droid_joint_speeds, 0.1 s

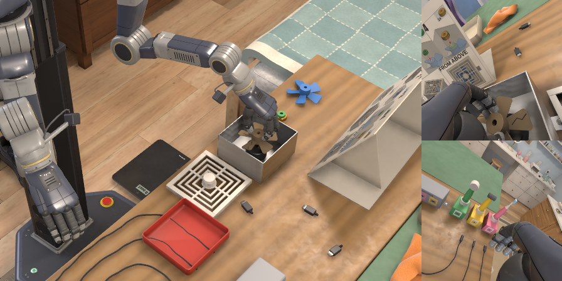R joints 33 23 7 124 13 -112 -14, 386 -356 303, 0 0 -100, 96 -29 0, 62, tips 14 8 125, 21 85 125, 4 86 125, -12 86 122, -28 88 109. L joints -15 1 21 100 -5 -64 6, 469 266 90, 0 0 -100, -98 -19 0, 26, tips 15 -26 124, 24 -67 125, 6 -66 125, -10 -41 58, -21 -40 53. Torso joints 704. Base. Camera 1098 -906 1465, -38 57 -73, 82 58 2

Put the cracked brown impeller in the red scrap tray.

[0.00, 0.00, 0.00, 0.00, 0.00, 0.00, 0.00, 0.35, 0.000, 0.000, 0.000, 0.000, 0.000, 0.000, 0.000, 0.000, 0.000, 0.000, 0.000, 0.000, 0.000, 0.000, 0.000, 0.00, 0.02, -0.01, 0.08, -0.01, -0.10, 0.00, 0.89, 0.000, -0.011, -0.001, 0.000, 0.000, 0.000, 0.000, 0.000, 0.000, 0.000, 0.000, 0.000, 0.000, 0.000, 0.000, 0.000, 0.000, 0.000, 0.00]
